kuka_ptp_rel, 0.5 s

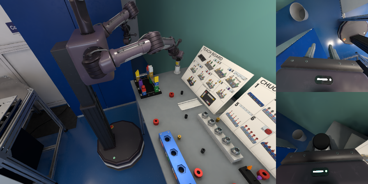R joints 99 -6 -125 57 -24 1 -53, 701 152 143, 55 44 -71, 63 -78 0, 41. L joints 114 3 107 108 65 17 -48, 323 534 142, -1 0 -100, -43 -90 1, 46. Torso joints 797. Base. Camera 180 -795 707, 10 74 -66, 97 -22 -11

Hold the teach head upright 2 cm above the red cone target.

R: PTP_REL {A1 1.19, A2 0.32, A3 0.64, A4 0.67, A5 -0.88, A6 0.42, A7 0.24}
R: GRIP(1.3)
L: PTP_REL {A1 -0.02, A2 0.03, A3 0.04, A4 -0.08, A5 -0.01, A6 0.02, A7 0.05}
